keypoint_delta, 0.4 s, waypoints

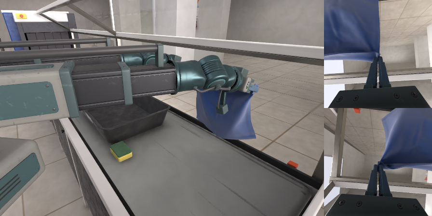R 294 196 563, 75 36 56, -60 0 80, 4. L 129 195 782, 75 35 56, -60 1 80, 4. Camera 529, 0 42 91, 100 1 0

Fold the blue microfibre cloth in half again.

R499499500504501497498501504 L500499500502501497497501504
